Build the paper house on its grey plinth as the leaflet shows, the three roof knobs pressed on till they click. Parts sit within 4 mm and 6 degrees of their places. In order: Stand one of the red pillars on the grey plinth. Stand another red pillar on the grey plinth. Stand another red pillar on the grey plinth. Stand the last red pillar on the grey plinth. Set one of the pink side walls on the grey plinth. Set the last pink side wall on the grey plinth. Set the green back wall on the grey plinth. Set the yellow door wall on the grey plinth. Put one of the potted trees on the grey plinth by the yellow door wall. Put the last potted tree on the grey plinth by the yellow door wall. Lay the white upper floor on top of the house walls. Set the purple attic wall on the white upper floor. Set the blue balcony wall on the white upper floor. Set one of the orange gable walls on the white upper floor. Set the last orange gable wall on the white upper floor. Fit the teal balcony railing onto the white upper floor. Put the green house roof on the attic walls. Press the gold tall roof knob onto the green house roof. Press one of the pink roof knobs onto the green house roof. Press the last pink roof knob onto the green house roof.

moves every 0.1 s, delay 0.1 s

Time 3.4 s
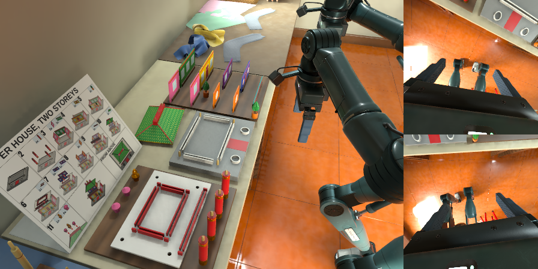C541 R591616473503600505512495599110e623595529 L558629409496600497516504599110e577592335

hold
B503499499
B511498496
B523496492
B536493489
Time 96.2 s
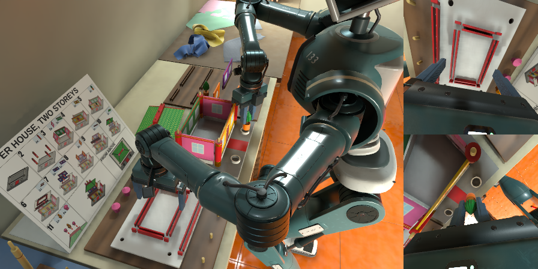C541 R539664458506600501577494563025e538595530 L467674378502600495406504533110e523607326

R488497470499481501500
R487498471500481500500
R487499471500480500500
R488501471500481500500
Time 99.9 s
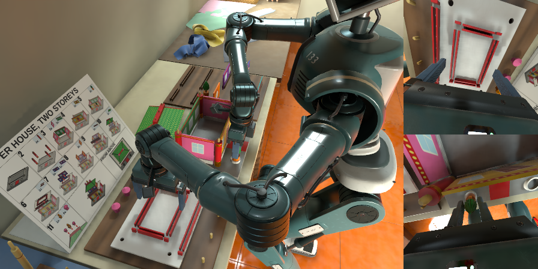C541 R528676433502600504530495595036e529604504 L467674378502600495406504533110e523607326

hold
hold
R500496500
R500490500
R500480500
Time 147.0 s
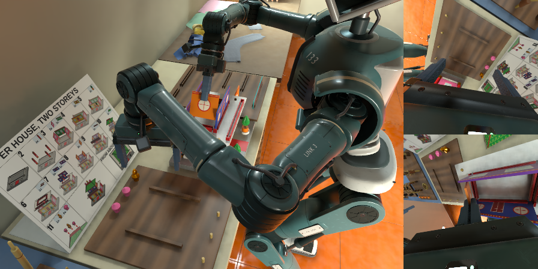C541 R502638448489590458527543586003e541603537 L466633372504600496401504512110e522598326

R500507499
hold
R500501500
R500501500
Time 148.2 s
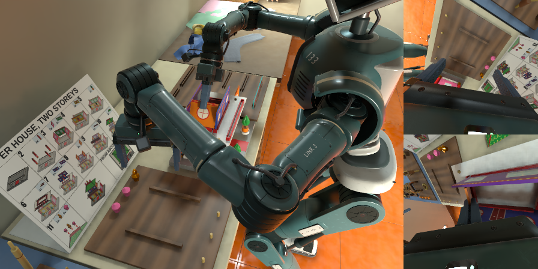C541 R502644447488589455526546585003e542607538 L466633372504600496401504512110e522598326

R501501502505500498500
R501500500510500497500
R499500495514500496500
R497501492517500495500
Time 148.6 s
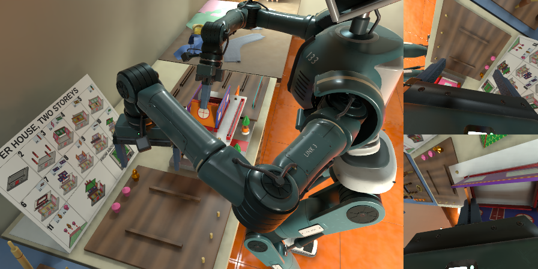C541 R502644448491593464527537589003e540605536 L466633372504600496401504512110e522598326

R496501490519500494500
R496502491518500494500
R498502495511500497500
R499501498504500499500
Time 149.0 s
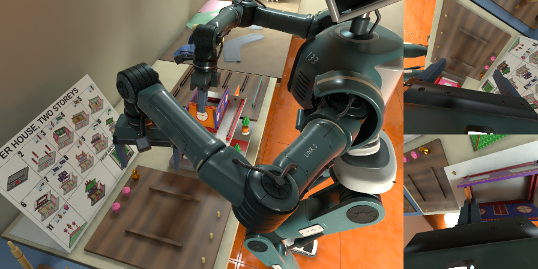C541 R501643444499599488529512595003e533596520 L466633372504600496401504512110e522598326

R500501500
hold
R500501500501500500500
R499502497506500498500
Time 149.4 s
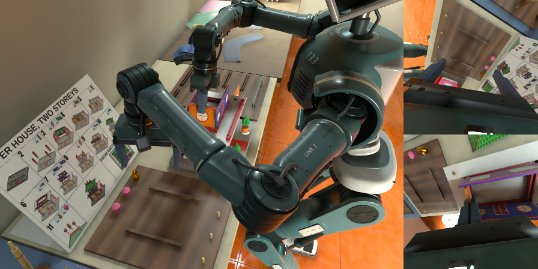C541 R501643444499599489529511595003e533595518 L466633372504600496401504512110e522598326

R498504494512500496500
R498505494511500497500
R499503497507500498500
R499501499
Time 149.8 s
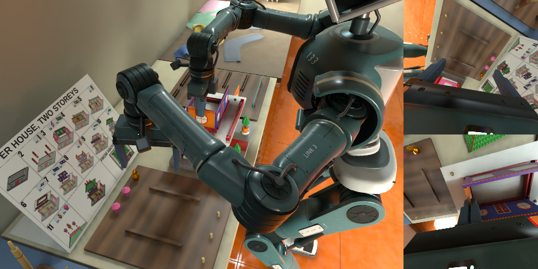C541 R500644442503600503530496595003e531593509 L466633372504600496401504512110e522598326

R500502499501500500514
R500502500500500500506
hold
hold
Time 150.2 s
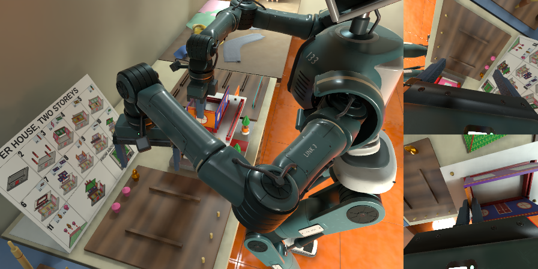C541 R500645442504600504530495595007e531593507 L466633372504600496401504512110e522598326

hold
hold
R500499500500500500523
R500493500
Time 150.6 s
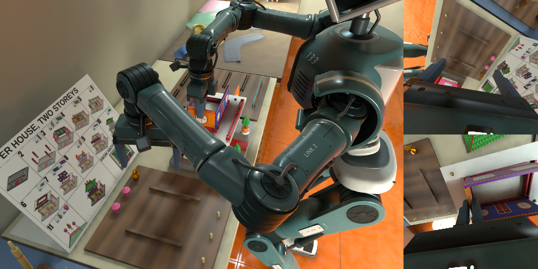C541 R500645442504600504530495595007e531593507 L466633372504600496401504512110e522598326

R500485500
R501473502500501500500
R501465506500503500500
R504468512500508500500
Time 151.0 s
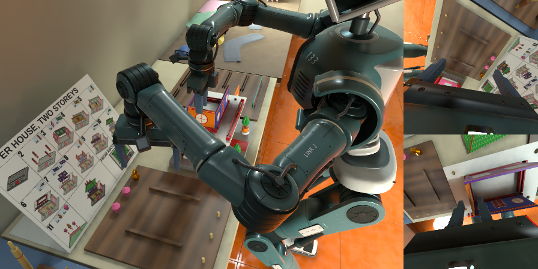C541 R500636443504600504531495595030e531590507 L466633372504600496401504512110e522598326

R509478518500512500500
R513491524500515500500e509491527
R514500527500517500500
R515505528500519500500
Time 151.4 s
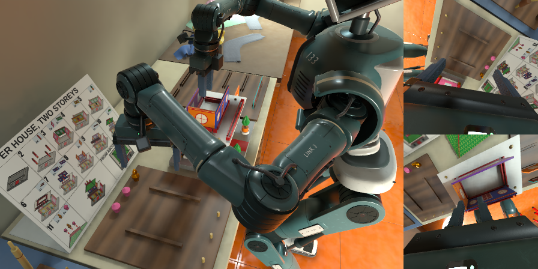C541 R505629451504600503548495588030e534584514 L466633372504600496401504512110e522598326

R514506528500519499500
R514507529500518499500
R513508529500518500500
R513508529500519500500
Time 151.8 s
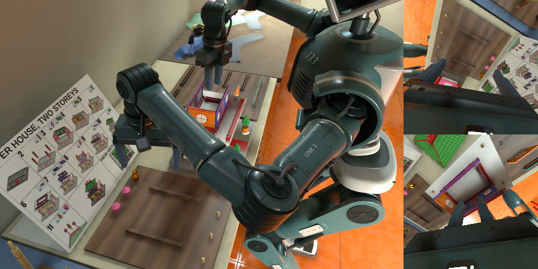C541 R511632462505600501569495572030e539585527 L466633372504600496401504512110e522598326

R513507528500519499500
R514507527500518499500
R515508526500518500500
R514508527501518500500
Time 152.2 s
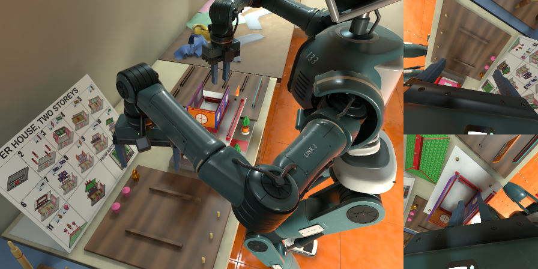C541 R517635473505600500586495550030e545586539 L466633372504600496401504512110e522598326

R513507528501519499500e520500523
R513508528500519499500
R513509528500518500500
R514510527500518500500
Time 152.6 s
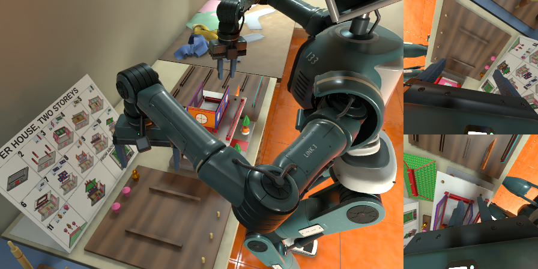C541 R523638483506600498597495525030e554587549 L466633372504600496401504512110e522598326

R514511527500518500500
R514513527500518500500
R514516528500519499500
R514521528500519499500
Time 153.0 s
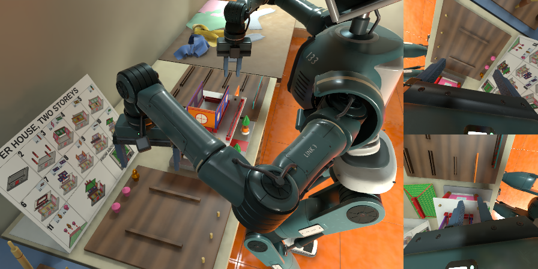C541 R528643494504600497600495498030e564590558 L466633372504600496401504512110e522598326

R514526527501518500500
R513532522501515500500e523512513
R511536516500511500500
R506531509500507500500
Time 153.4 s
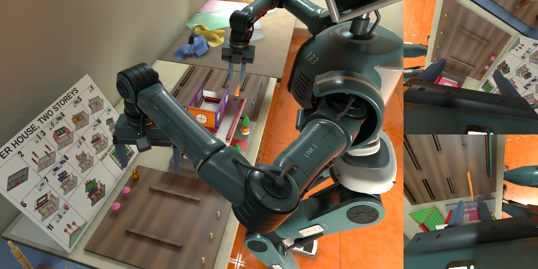C541 R534655504504600496596495474030e575596565 L466633372504600496401504512110e522598326

R503522504
R501513501
R501507501
R500503502
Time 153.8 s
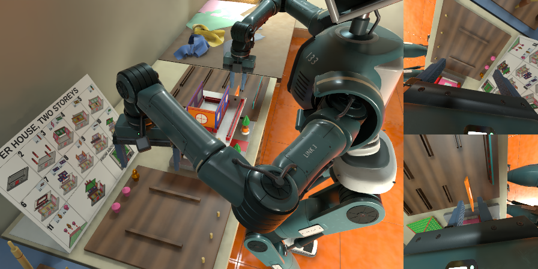C541 R535664505504600496595495470030e578600567 L466633372504600496401504512110e522598326

R499502502
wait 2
R500500500
hold
R500501500
R500504500
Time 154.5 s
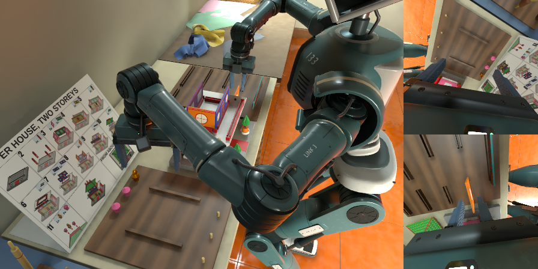C541 R535665506504600496595495470030e578601567 L466633372504600496401504512110e522598326

R500508500500500500489
R500515500
R500520500
R499517501
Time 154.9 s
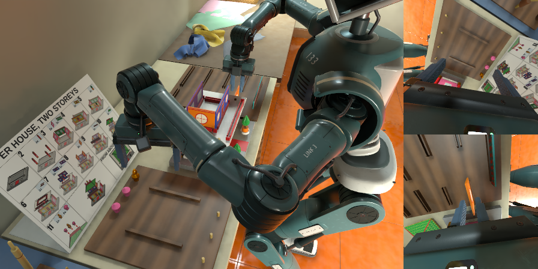C541 R535668506504600496595495470019e578602567 L466633372504600496401504512110e522598326

R499511501
R500505500
hold
hold
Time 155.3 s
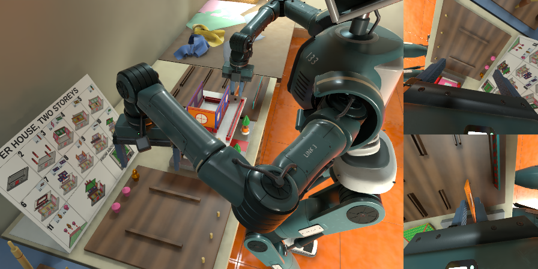C541 R535673506504600496595495470019e577605567 L466633372504600496401504512110e522598326

R500500500500499500481
hold
hold
hold
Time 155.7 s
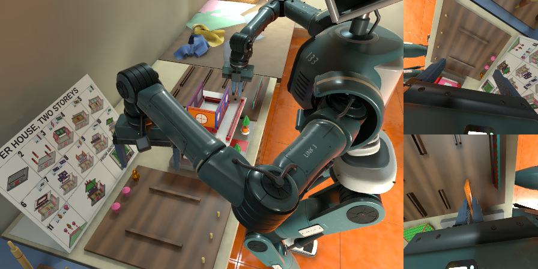C541 R535673506504600496596495471004e577605567 L466633372504600496401504512110e522598326

hold
hold
R500493500
R500485500
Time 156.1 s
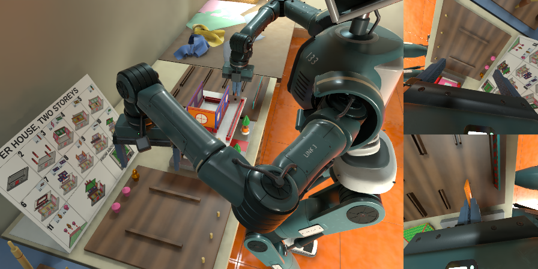C541 R535673506504600496596495471003e577605567 L466633372504600496401504512110e522598326

R499472499500499499500
R498461497500497499500e499480499
R496452492500492497500
R494450487500487496500
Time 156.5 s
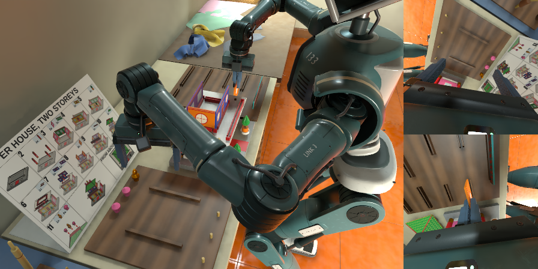C541 R534660505505600496596494474003e578600567 L466633372504600496401504512110e522598326

R492456485500484495500
R492464484500482495500
R492473483501482494500
R492479482501482494500
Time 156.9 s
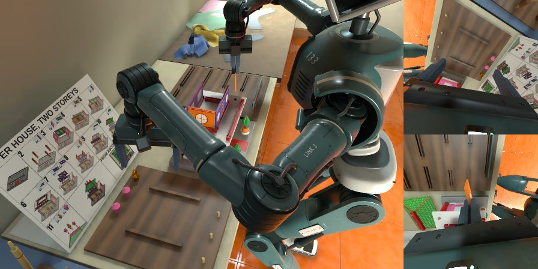C541 R531642500513599498599487498003e570592562 L466633372504600496401504512110e522598326

R491484483502482495500
R491486484502482495500
R491487484502482495500e478488478
R490486483502482495500e481482477
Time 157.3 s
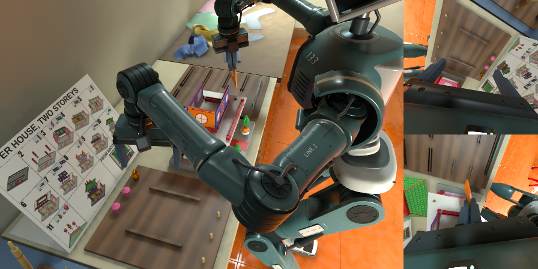C541 R528635493520598505595479523003e559587554 L466633372504600496401504512110e522598326

R491486483503482496500e483478475
R491486483503482496500e486476474
R491486483503482496500e487477472
R490485483504483497500e489477471
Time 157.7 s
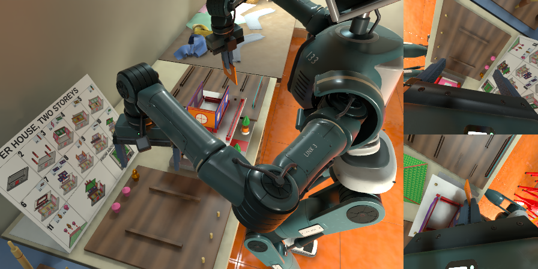C541 R524629487524596515584472546003e552579543 L466633372504600496401504512110e522598326

R490485483504483497500e491477470
R489486483504482497500e492478469
R489487483504482497500e493480468
R489488483505482498500e494482467
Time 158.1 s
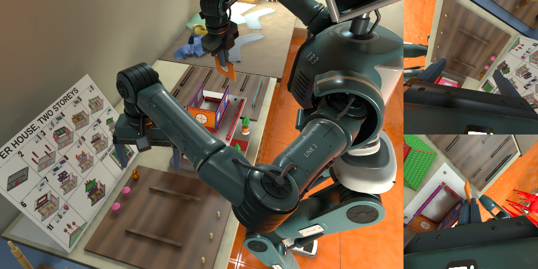C541 R519622480523593527568465564003e547569530 L466633372504600496401504512110e522598326

R489490483505482498500e496483467
R489490482505482498500e498483467
R489491483505483498500e500484468
R490493484505483499500e502486470
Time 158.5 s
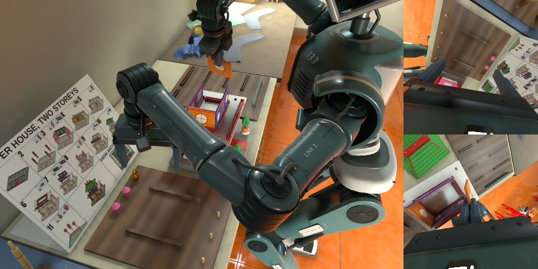C541 R514618474518590539548457577003e545562516 L466633372504600496401504512110e522598326

R491498487504485500500e503489475
R493504490503488500500e500495482
R495510494502493500500
R497514497
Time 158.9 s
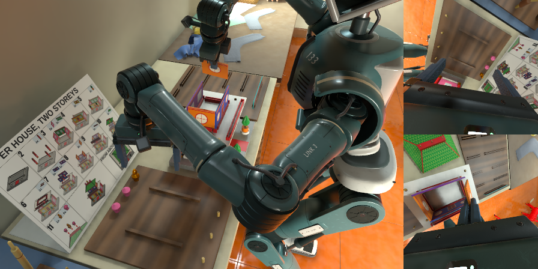C541 R510618469510588547532452582003e546558506 L466633372504600496401504512110e522598326

R499511500
R500507500
R500504500
R499503500
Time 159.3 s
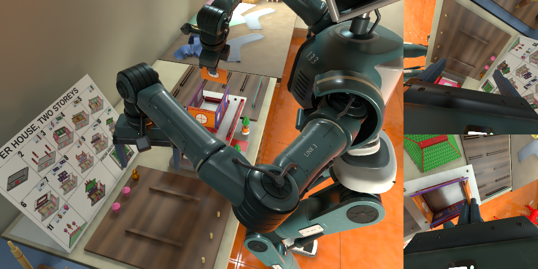C541 R510622469509587548531452582003e544559505 L466633372504600496401504512110e522598326

hold
hold
hold
R499503500500499500500
R499506500
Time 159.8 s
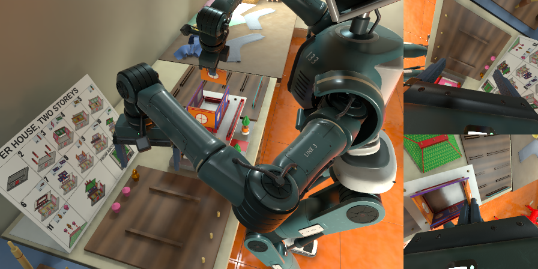C541 R510622469509587548531452582003e544560505 L466633372504600496401504512110e522598326

R500508500
R501508500
R503506499
R504504499500500499500
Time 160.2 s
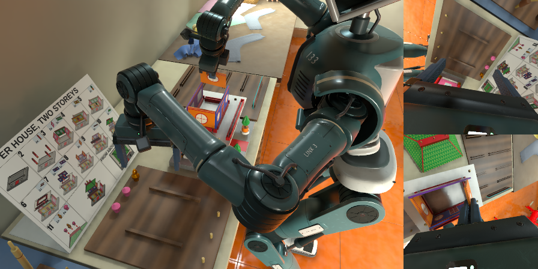C541 R510625469509587548530452582003e543561505 L466633372504600496401504512110e522598326

R502507500499500496500
R500512502498500493500
R499520505500500493500
R500524507502500494500
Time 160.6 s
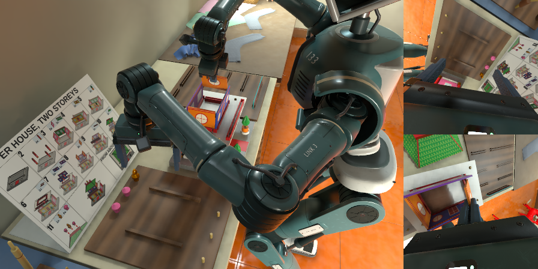C541 R510629469515587546527451583003e542563505 L466633372504600496401504512110e522598326

R500522506503500496500
R499517506503500498500e496506495
R499511504503500500500e498503495
R499506501e499502497
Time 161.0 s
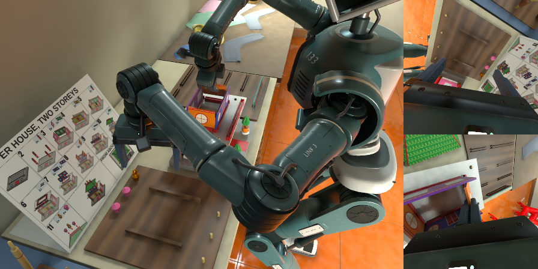C541 R510638472519584550525446581003e539568504 L466633372504600496401504512110e522598326

R500503500
R500502500
hold
hold
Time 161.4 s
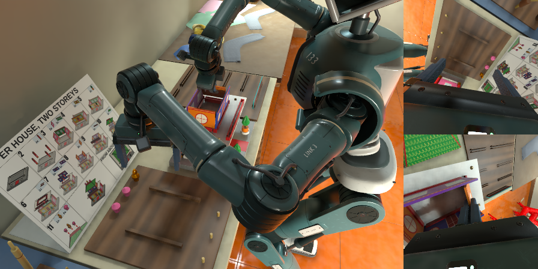C541 R510639472519584551525446580003e538569504 L466633372504600496401504512110e522598326

hold
R500502501500500499500
R500504502
R500506501
R500506500
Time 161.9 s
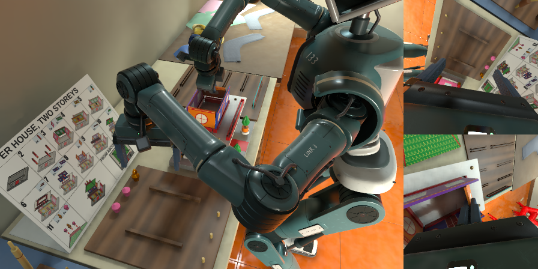C541 R510640472520584551524446580003e538570504 L466633372504600496401504512110e522598326

R500504498
R500502496499500500500
R499501497495501501500
R500500499490501503500
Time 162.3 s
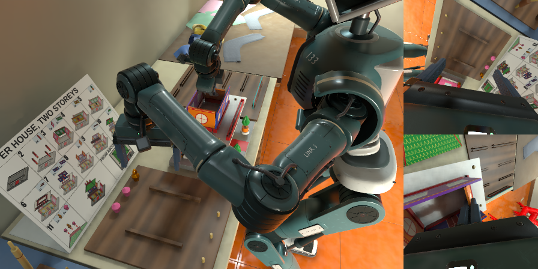C541 R510642471519584550525446581003e537571503 L466633372504600496401504512110e522598326

R501499504486500505500
R503500508483500506500
R503501510481500506500
R503502510482500505500
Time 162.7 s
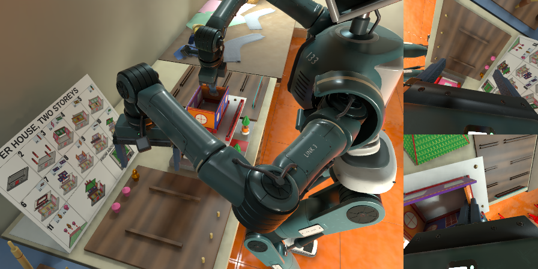C541 R511642474513594532528466590003e541569515 L466633372504600496401504512110e522598326

R501502506489500503500
hold
hold
hold
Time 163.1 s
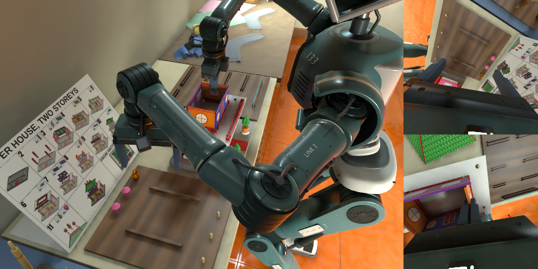C541 R511642476509598519529479593003e545571527 L466633372504600496401504512110e522598326

hold
hold
hold
R501502503493500502500e507501514
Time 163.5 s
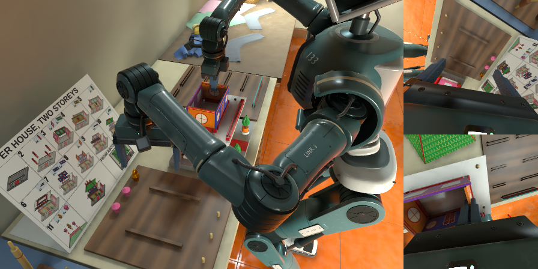C541 R511642476509598519529479593003e545571527 L466633372504600496401504512110e522598326

R502503505487500504500
R502504506488500504500
R501503504493500502500
R500502501
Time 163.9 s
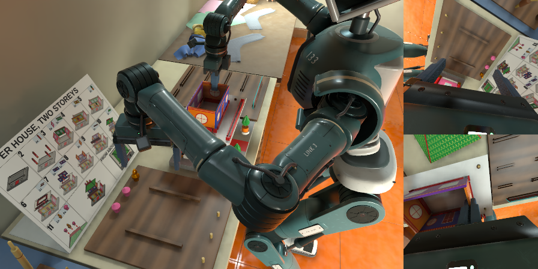C541 R512644478505600505530494595003e549572535 L466633372504600496401504512110e522598326

R500501500499500500515
R500501500500500500506
hold
hold
